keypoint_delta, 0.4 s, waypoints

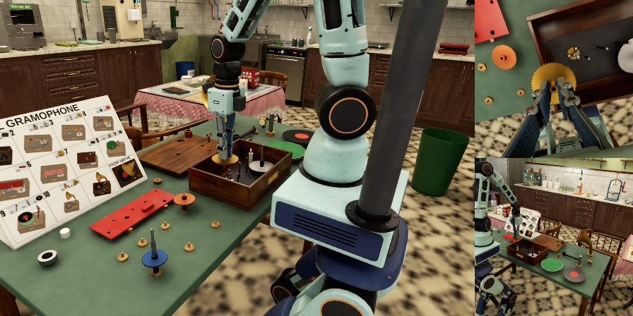R -23 368 832, -1 100 -1, 53 1 85, 13. Base. Camera 530, 1 42 91, 100 -3 0

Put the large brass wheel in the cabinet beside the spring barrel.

R556507638509501513495500490 B500500500
